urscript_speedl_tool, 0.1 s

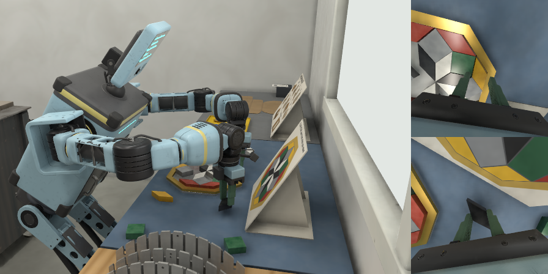R 73 569 1069, 0 100 0, 50 0 -87, 33. L 117 562 1340, 0 100 0, 98 0 -19, 41. Base. Camera 1464, 0 32 95, 100 -1 0

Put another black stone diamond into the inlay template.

speedl(in_tool([0.017, -0.075, -0.095, 0.00, 0.01, -0.35]), a=5) # right
rq_move(200) # right
speedl(in_tool([0.090, -0.076, -0.026, -0.01, 0.00, 0.13]), a=5) # left
rq_move(138) # left
set_base([0.000, 0.000, 0.00])
